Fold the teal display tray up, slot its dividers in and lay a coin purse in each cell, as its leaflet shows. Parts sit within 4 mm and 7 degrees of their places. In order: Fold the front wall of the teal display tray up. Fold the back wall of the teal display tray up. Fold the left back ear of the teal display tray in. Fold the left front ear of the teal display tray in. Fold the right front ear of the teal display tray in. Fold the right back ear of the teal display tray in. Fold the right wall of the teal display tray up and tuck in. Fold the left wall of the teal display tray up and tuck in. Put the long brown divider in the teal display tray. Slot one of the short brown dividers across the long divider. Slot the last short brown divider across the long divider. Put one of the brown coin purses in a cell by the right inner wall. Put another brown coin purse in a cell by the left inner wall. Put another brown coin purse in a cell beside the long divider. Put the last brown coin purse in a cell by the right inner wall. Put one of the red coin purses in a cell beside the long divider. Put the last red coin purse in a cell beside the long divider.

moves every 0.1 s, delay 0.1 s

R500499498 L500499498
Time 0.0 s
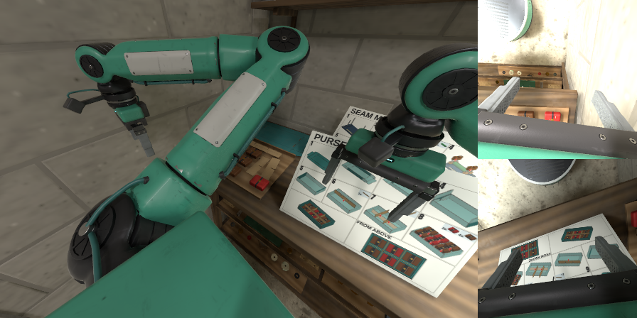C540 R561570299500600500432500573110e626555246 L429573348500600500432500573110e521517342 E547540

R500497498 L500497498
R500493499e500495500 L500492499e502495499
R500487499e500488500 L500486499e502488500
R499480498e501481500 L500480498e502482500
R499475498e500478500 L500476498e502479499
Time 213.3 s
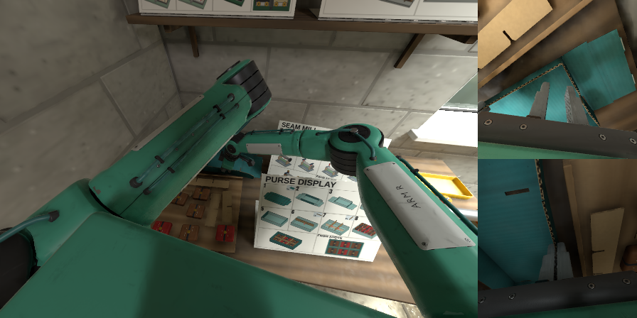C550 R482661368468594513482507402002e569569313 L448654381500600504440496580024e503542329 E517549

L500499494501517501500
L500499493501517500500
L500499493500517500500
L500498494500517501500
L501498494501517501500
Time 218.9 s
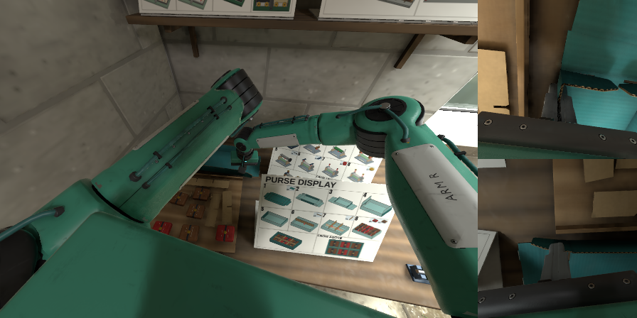C550 R507655360498600507400498499000e576553312 L446668376501600507516493598002e500548332 E517549

R507500496498511498500
hold
hold
hold
R503502495
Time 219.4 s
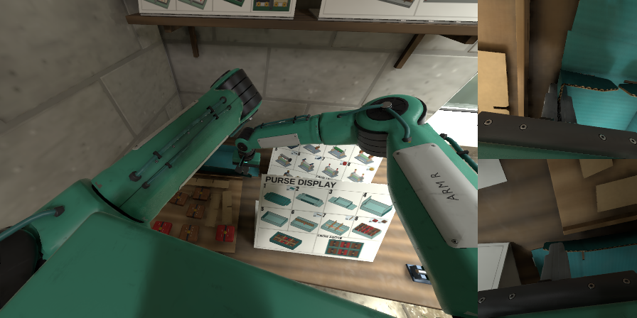C550 R510655359501600505401500516000e576552312 L446668376501600507516493598002e499548332 E517549

R505507492
R505522494
R502533500
R502526510e500536500
R503510518
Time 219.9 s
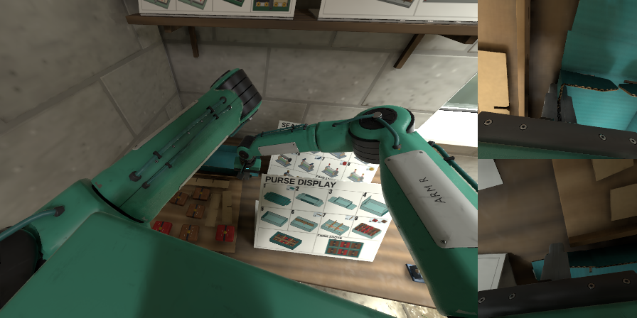C550 R511665358501600505401500516000e577558313 L446668376501600507516493598002e499548332 E517549

R505501520501500500500
R504499518502500500500
R502499517
R499498517502500500500
R495499518502500500500
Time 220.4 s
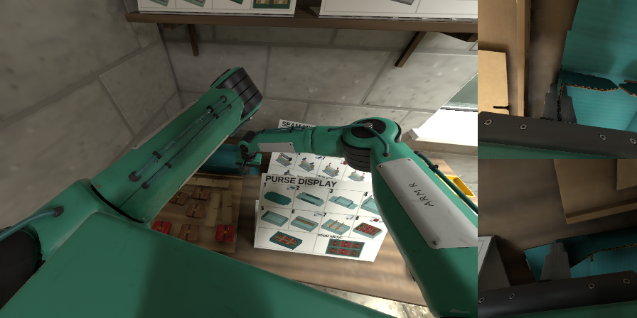C550 R513665369501600506401500516000e576565313 L446667376501600507515493599002e499547332 E517549

R491499518502500501500
R487499516502500502500e482509500
R484499514503500504500
R483499511503500504500
R483499507503501504500
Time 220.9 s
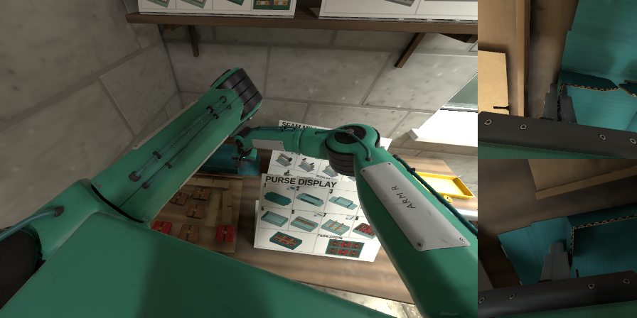C550 R506666378497599510401496516000e568570313 L446667376501600507516493599002e500547332 E517549

R483499503503500504500
R483499500503500505500
R483499497502500505500
R483498495502500504500
R484498492502500504500e496500500
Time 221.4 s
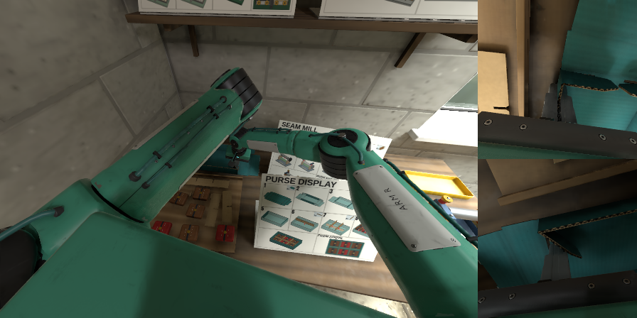C550 R497666379490599514402488516000e565573313 L446667376501600507516493598002e499547332 E517549

R486499491502500503500
R488500490501500503500
R489501489501500502500
R495500493
hold
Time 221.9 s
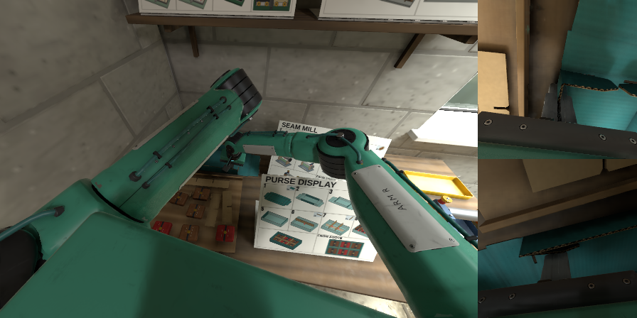C550 R490667375485598516403483515000e564572313 L446668376501600507516493598002e499548332 E517549

R501499499
hold
hold
hold
Re495496501
Re489487502
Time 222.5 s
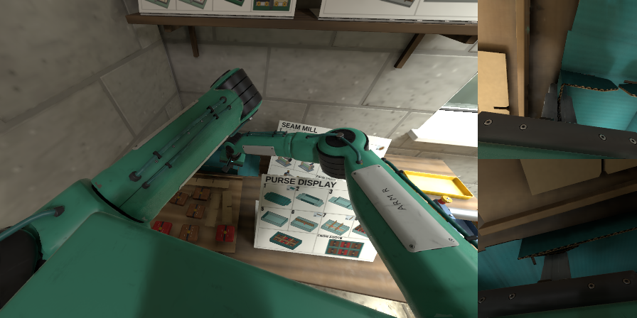C550 R490667375485598516403483515000e564572313 L446668376501600507516493598002e499548332 E517549

Re485482502
R500498499e484483501
Re484485500
hold
Re494498500
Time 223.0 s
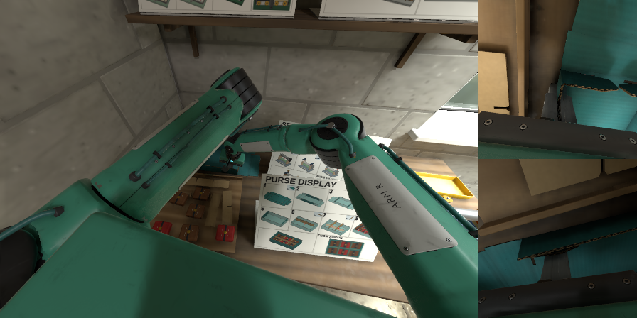C550 R490667375485598516403483515000e557562313 L446668376501600507516493598002e499548332 E517549

hold
hold
hold
hold
hold
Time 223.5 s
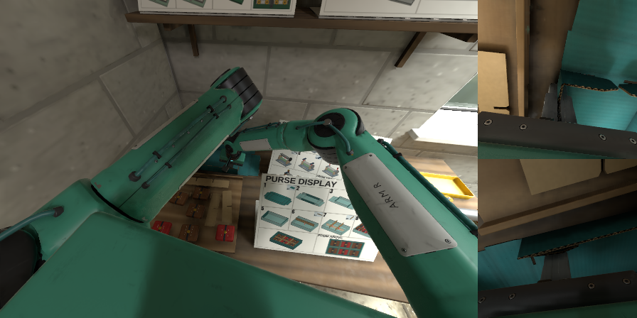C550 R490666375485598516403483515000e556560313 L446667376501600507516493598002e500547332 E517549

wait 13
R507492506501501500500e508504500 Le500502501
R515484513502501499500e516503500
R524472516505501495500e521494501
R528465515509501492500e522488501
R529472522510501491500e519497500
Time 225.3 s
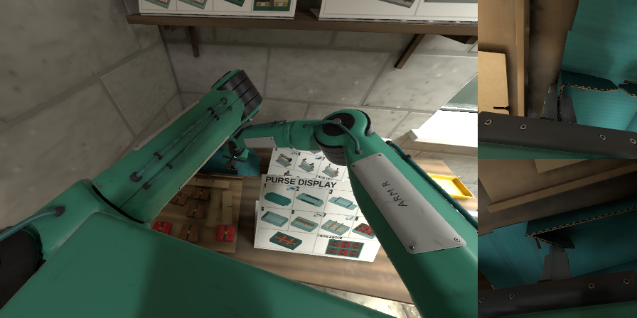C550 R496661379488597520402485516000e561560313 L446668376501600507516493598002e500548332 E517549

R528488528510501493500e513514500 Le497501502
R527498532510501494500e509523499
R526500532510501494500e506524499
R527497531509501493500
R525498530509500494500e497517500
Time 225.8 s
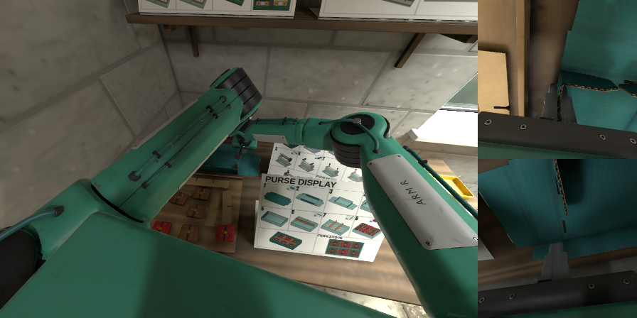C550 R510654394502593537401495516000e569564313 L446668376501600507516493598002e499547332 E517549

R518502530506500496500
R513508527
R506506517
R501502505
hold
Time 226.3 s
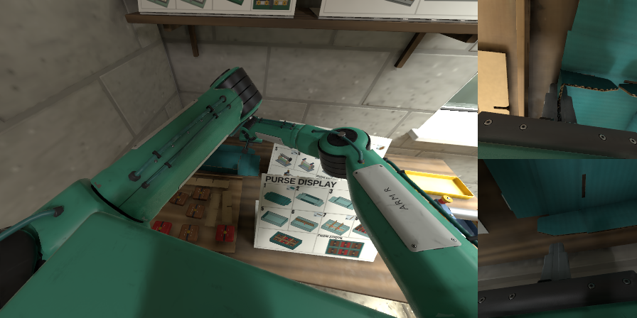C550 R519656409508590544401500516000e564572312 L446668376501600507516493598002e499547332 E517549

hold
hold
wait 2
R501498497
hold
hold
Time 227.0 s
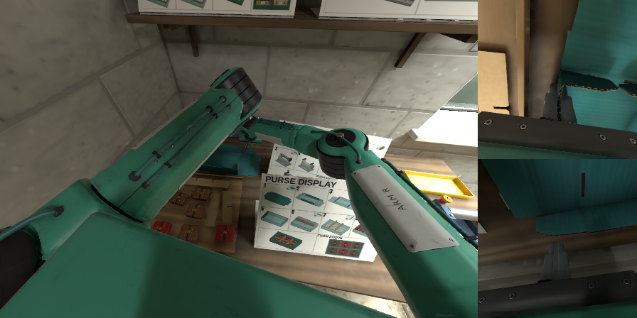C550 R518656409507589544401500516000e564572313 L446668376501600507516493598002e499547332 E517549

hold
L501499499
R505499498 L505499500500501500500 B500500503
R512499497501502500500 L510499502500502500500 B500500508
R519498496501503500500 L515499503500503500500 B500500513
R522498495500503500500 L519499504500503500500 B500500516
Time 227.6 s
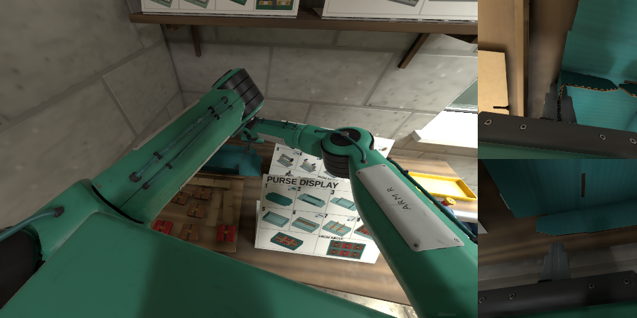C550 R522656408508589545402500518000e566572312 L448668377501600507518493598002e501547331 E517549

R523499495500503500500 L520499504500503500500 B500500517
R521499495500503500500 L518499504500503500500 B500500516
R517499496500503500500 L514499502500503500500 B500500513
R510499497 L509499501 B500500509
R505499498
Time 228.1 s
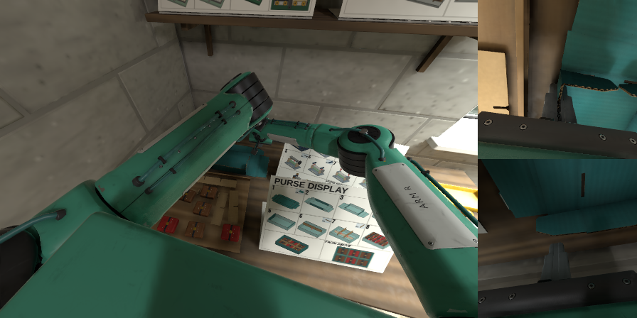C550 R532656407511589544403500523000e575570312 L457668379502600506523493597002e505548328 E517549

R501498498
hold
hold
hold
R501513502499500500500
R501526504
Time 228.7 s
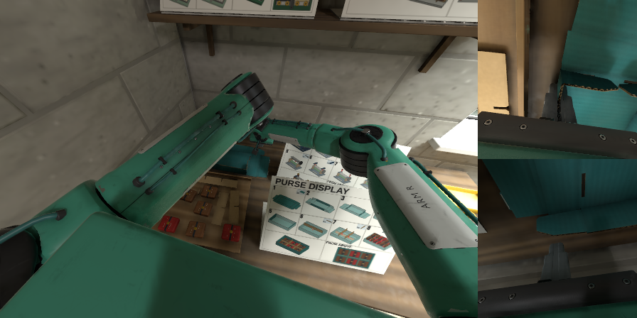C550 R532656407511589544403500523000e576569312 L457668379502600506523493597002e505548328 E517549

R499522495498500501500
R499507486
R498499482
R498500481
R494501482499500500500e504495500
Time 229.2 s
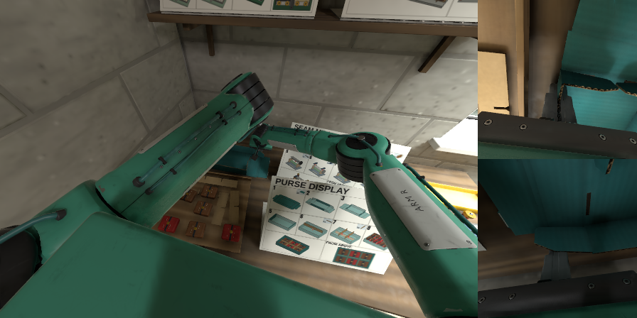C550 R532663403510590542403500523000e576574312 L457668379502600506524494597002e505548328 E517549

R492501482
R488501482498500501500
R486501482
R481501484499500503500
R479500488500500504500
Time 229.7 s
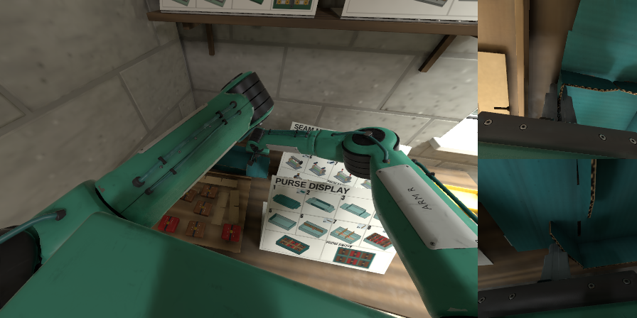C550 R526664394509591540403499523000e578571312 L457667379502600506524494597002e505548328 E517549

R479500492500500505500e493503500
R481500496500500505500
R483500499500500505500
R485501502500499505500
R485500506500499504500
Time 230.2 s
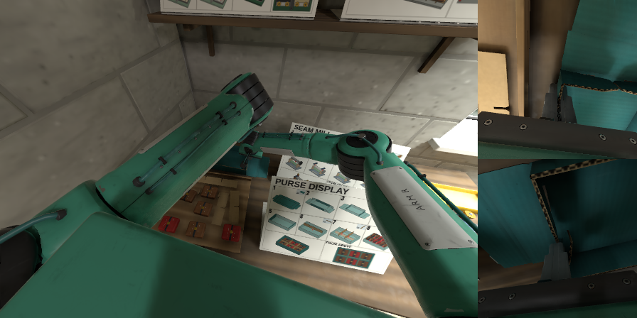C550 R516665392501592540403491523000e576573312 L457668379502600506523493597002e505548328 E517549

R486501507500500504500
R487501509500500504500
R490500511501500504500
R492499512502500503500
R495498511
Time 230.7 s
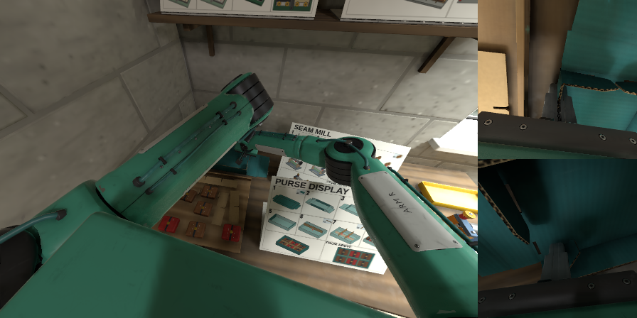C550 R509666398494591540404484523000e570578311 L458668379502600506523493597002e505548328 E517549

R497498506
R500499501501500500500
hold
hold
R501498499
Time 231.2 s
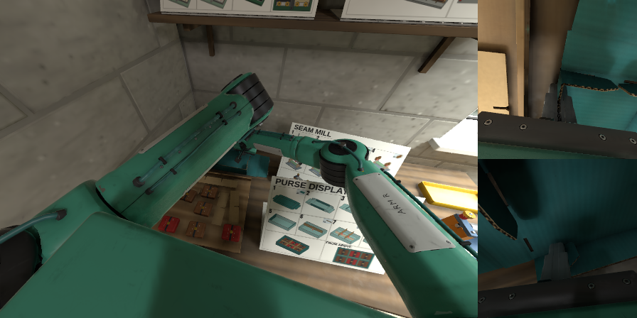C550 R508666400494591541404483523000e567580311 L458668379502600506523493597002e505548328 E517549

hold
R500498499
hold
R500498499
hold
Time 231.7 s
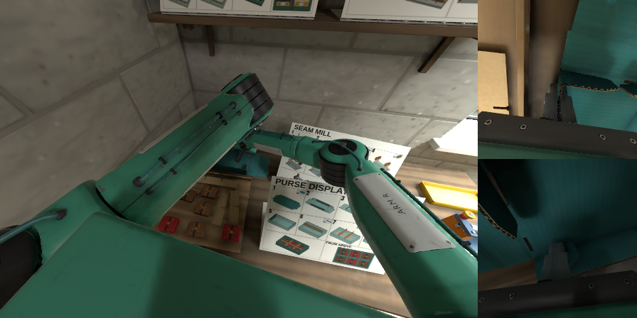C550 R508666401494591542404483523000e567579311 L457668379502600506523493597002e505548328 E517549

R500499499
hold
hold
hold
hold
hold
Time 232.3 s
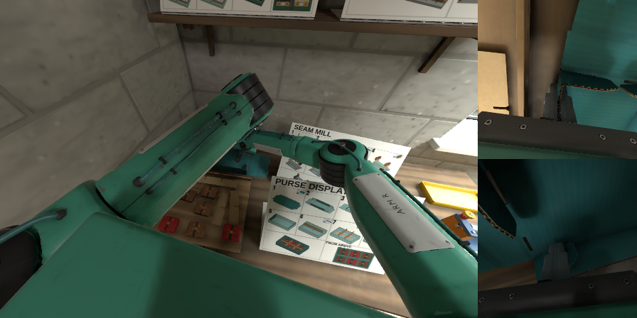C550 R508666401494591542404483523000e566580311 L457668379502600506523493597002e505548328 E517549

hold
hold
hold
hold
hold
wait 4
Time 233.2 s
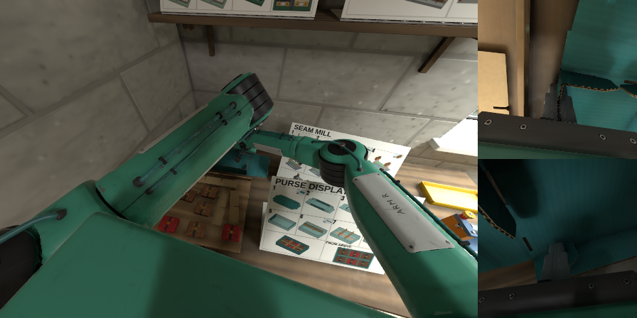C550 R508666401494591542404483523000e566580311 L457668379502600506523493597002e505548328 E517549

hold
hold
hold
hold
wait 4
R505492489498500500500e508491502
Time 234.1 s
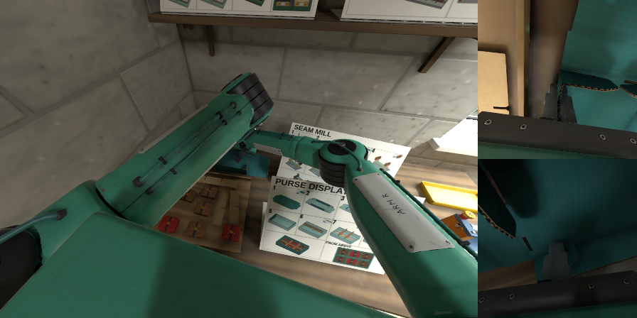C550 R508666401494591542404483523000e566580311 L458668379502600506523493597002e505548328 E517549

R509485481496499499500
R512479480495499497500
R512478483494499496500
R512477485494500496500
R512478486494500496500
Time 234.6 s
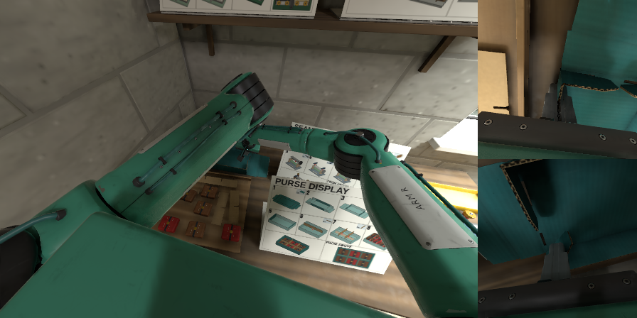C550 R512658394497594535403488523000e574571312 L457667379502600506523493597002e505548328 E517549

R507486490
hold
hold
hold
hold
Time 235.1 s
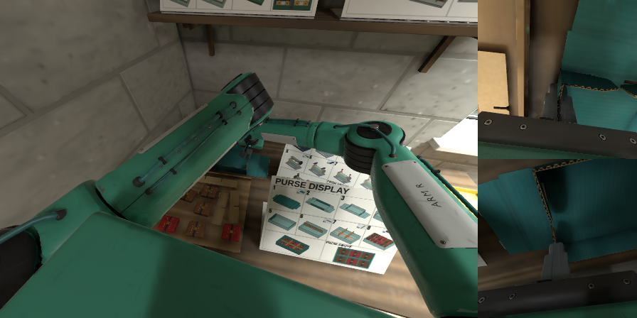C550 R515653390500595530403493523000e577567312 L457667379502600506523493597002e505548328 E517549

hold
hold
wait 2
R509499486496500496540
R517499474491500493540e505493500
R521499470490500492540
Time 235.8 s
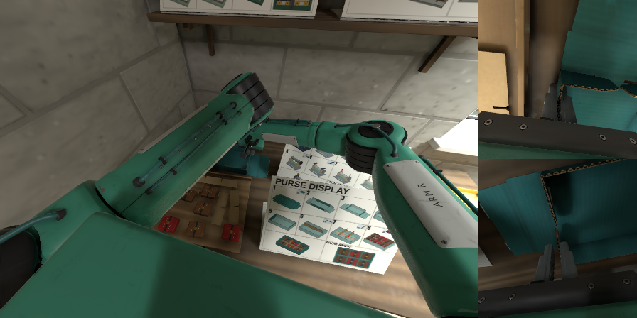C550 R518653387504596526403497523021e578566312 L458667379502600506523493597002e505548328 E517549

R521498469490500492538
R521498469489500491500
R521499471489501492500
R515510476491501493500 L500498499
R510521481493501495500e494512501 L500496499
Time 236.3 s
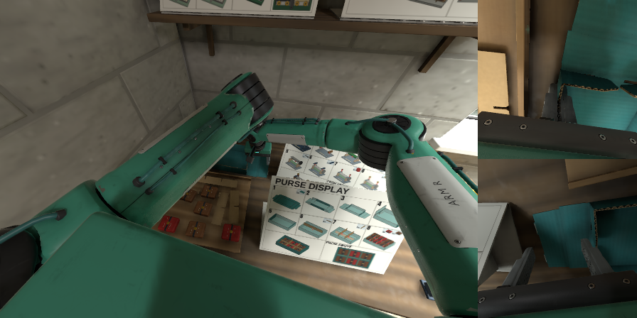C550 R528653372517598509404515523070e583562311 L457668379502600506523493597002e505548328 E517549

R506528485494501496500 L500496499
R506526487495501497500 L500496499
R503521491 L500496499
R502514496499500499500 L501495499
R501512498 L501495498
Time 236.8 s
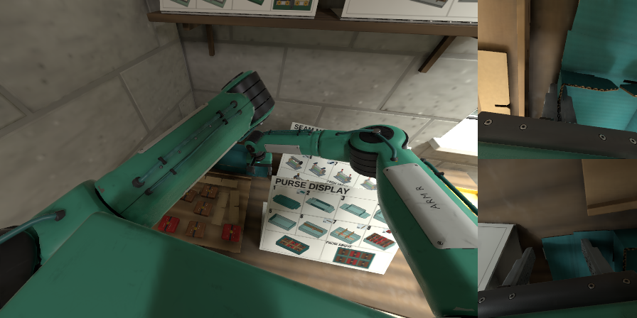C550 R531665366523597500405522523070e581569311 L457666379501600506523493597002e506547327 E517549

R501513498 L501495498
R502513498
hold
hold
hold
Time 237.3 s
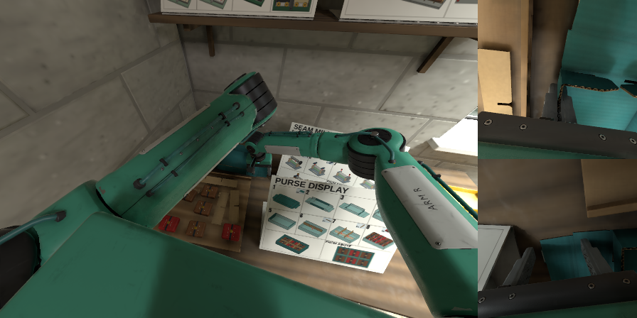C549 R531667368521598501405520522069e581571312 L457665380499600507523493597002e507547328 E517549

R501503498500500499500e498499500
R501494498502500501500
R500486498502500503500
R500478498503500504500 L500496498
R500476497503500505500 L500491497
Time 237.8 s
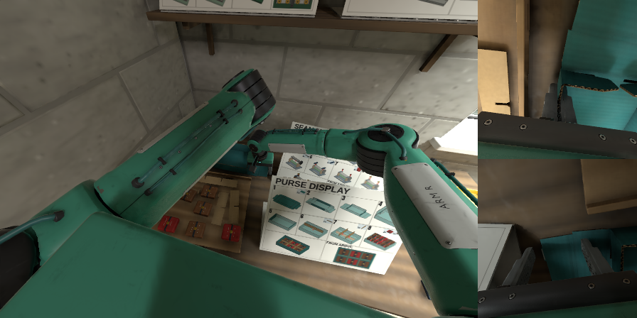C550 R531663366516599502404515523070e584568310 L458665379502600506523494597002e506546327 E517549

R501478497504500506500 L500486498e499491499
R501480497504500506500 L500483499e497486500
R501481496504500506500 L500483499e494482501
R501481495504500506500 L499483495e493479501
R502481494504500507500 L498482491
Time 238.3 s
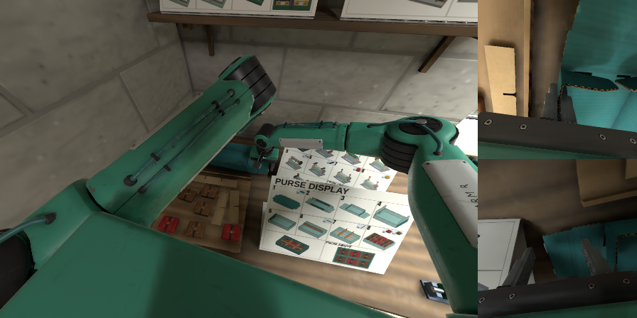C550 R531653365506599510403504523070e594561308 L457658379501600506523493597002e505540327 E517549

R503481494504500507500 L498481490e494479498
R503483493503500506500 L498483490e490478499
R501489495502500504500 L499489494
L499496497
hold
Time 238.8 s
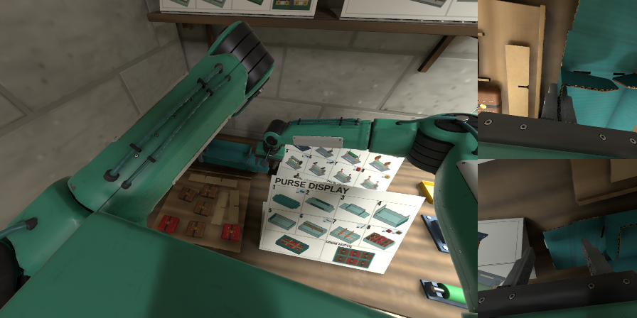C550 R532645363496599515403493523070e604557305 L456651375501600506523493597002e501529326 E517549

hold
L500499499
hold
hold
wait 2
R505500498500500501460e504499498
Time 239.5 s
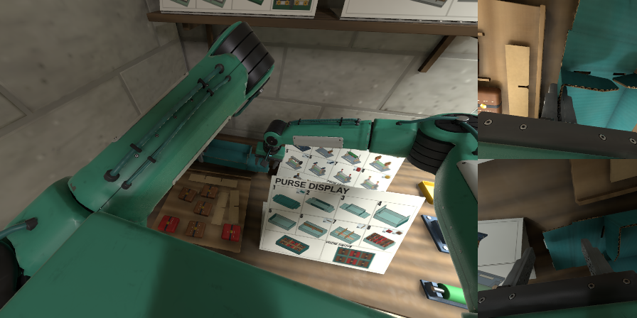C550 R532645363496599515403493523070e604557304 L456651375501600506523494597002e502529325 E517549

R509500497501500502460
R511500496501500503460
R511500495501500503466 L500499498
R511500495501500503500
R510500496501500503500
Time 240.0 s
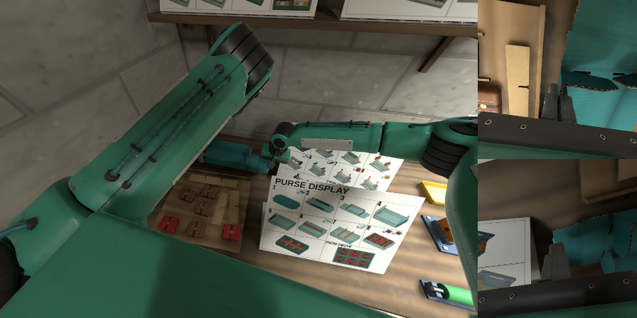C550 R536646362492598516403489523000e609557302 L456651375501600506523494597002e501529325 E517549

R508501496
R507502496
R507503497
R507504497
R505507498
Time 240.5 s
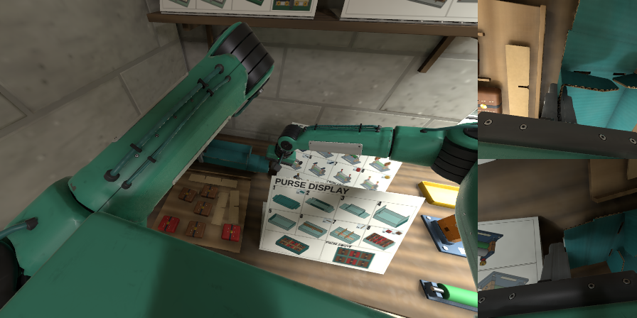C550 R541647360490598517404486523000e615558299 L456651375501600506523494597002e502529325 E517549

R502511498
R500513499
R499512499e497507502
R500507499 Le498501502
hold
